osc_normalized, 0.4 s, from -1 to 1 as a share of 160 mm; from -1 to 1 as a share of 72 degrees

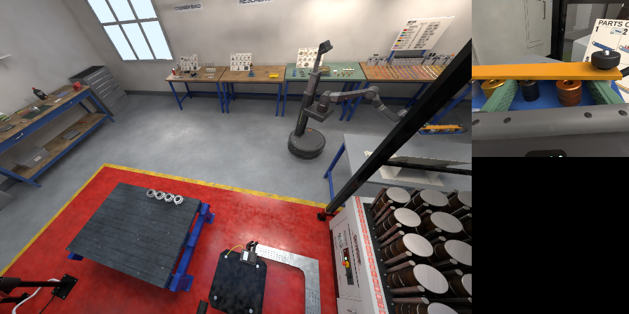R 990 40 194, 93 -37 -4, -36 -92 12, 97. Base. Camera 797 -1905 1317, -54 34 -77, 64 76 -11

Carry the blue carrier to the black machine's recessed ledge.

[0.001, 0.000, 0.004, 0.001, 0.003, -0.002, -0.86, 0.000, 0.000, 0.000]
